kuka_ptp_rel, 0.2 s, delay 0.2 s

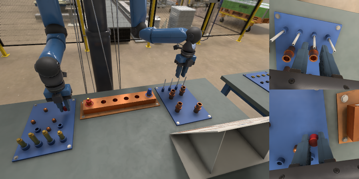R joints -3 -2 95 0 -93 2, 427 -201 44, 0 0 -100, -1 100 0, 19. L joints 37 0 106 0 -105 -36, 361 425 112, 0 0 -100, -1 100 0, 26. Torso joints 845. Base. Camera 912 -15 539, -72 22 -65, 25 97 5

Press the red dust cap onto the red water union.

R: PTP_REL {A1 -6.23, A2 0.52, A3 2.50, A4 0.03, A5 -3.03, A6 6.23}
R: GRIP(8.7)
L: PTP_REL {A1 -0.05, A2 -0.03, A3 0.07, A4 -0.02, A5 -0.02, A6 0.04}
